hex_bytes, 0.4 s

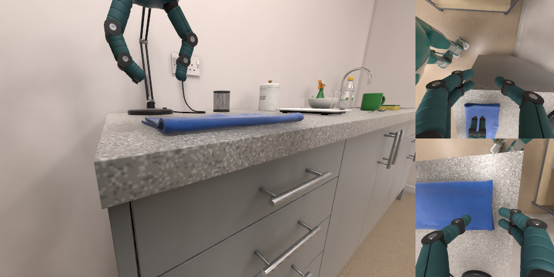R -73 -49 252, 7 100 5, -85 9 -52, 49, tips 0 -33 146, 12 32 147, -12 32 147. L -246 -86 159, 0 100 0, -52 0 86, 36, tips 0 27 145, 12 -26 146, -12 -26 147. Camera 950, 0 22 98, 100 0 0

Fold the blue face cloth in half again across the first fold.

7E27DE89D8008008009C88008008008008008008008008007FF800800800800800B64800800800800800800800800800
